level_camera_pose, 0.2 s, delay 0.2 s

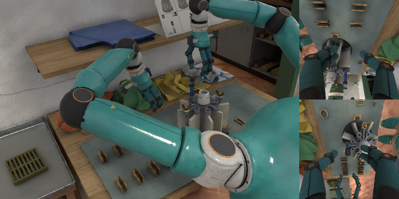R 151 465 944, 0 100 -4, 52 -4 -86, 56, tips 0 -37 146, 12 36 147, -12 36 147. L -30 545 853, 26 95 16, -50 -1 86, 53, tips 0 36 145, 12 -35 147, -12 -35 147. Base. Camera 753, -3 53 85, 100 6 0
R538616486500600496552496414056t500500500i500500500m500500500 L492636463526595516450499586053t500500500i500500500m500500500 B500500500

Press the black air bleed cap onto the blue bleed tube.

R556617492493600494552498414056i500501500 L492636463526595516450499586054
